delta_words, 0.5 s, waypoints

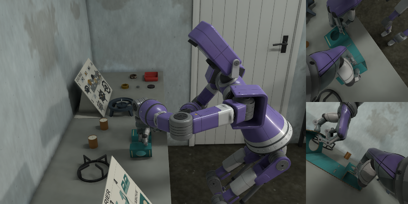R -50 900 1431, -65 75 -6, -75 -66 -4, 0, tips 21 44 80, 17 47 124, 6 44 75, -10 40 66. L -61 877 1253, 1 81 -59, 3 -59 -81, 0, tips 17 -35 106, 19 -51 108, 6 -44 63, -10 -43 56. Base. Camera 946, -1 45 89, 100 3 0

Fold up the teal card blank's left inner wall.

R down 10 away 2 tipaway 1 tipright 1t500501499i498498498m500500500r500500500 L left 1 down 2 away 1 tipaway 0t502500506i498494509m500500501r500500500 B500500500
